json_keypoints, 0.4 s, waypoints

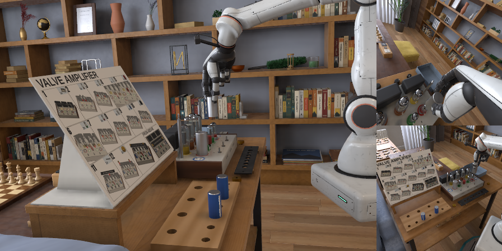R 460 -345 1000, 8 2 -100, 11 -99 -1, 27, tips 20 42 176, 34 90 178, 8 90 178, -14 60 79, -31 60 72. Base. Camera 700 1028 1178, -10 -98 -20, -99 12 -6
{"arm": {"points": [451.2, -347.2, 1119.9, 457.7, -321.9, 1000.4, 462.7, -368.8, 1000.1], "thumb": [20.5, 41.5, 176.3], "index": [33.7, 90.2, 178.2], "middle": [8.1, 89.8, 177.8], "ring": [-14.5, 60.4, 79.4], "little": [-31.1, 59.7, 72.1]}, "base": [0.0, 0.0, 0.000]}

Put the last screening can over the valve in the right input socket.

{"arm": {"points": [452.3, -344.5, 1084.0, 460.8, -327.4, 964.4, 463.9, -359.4, 964.4], "thumb": [23.9, 70.0, 167.4], "index": [31.1, 75.1, 173.9], "middle": [7.8, 76.3, 172.6], "ring": [-14.8, 60.8, 78.9], "little": [-30.4, 59.7, 72.0]}}
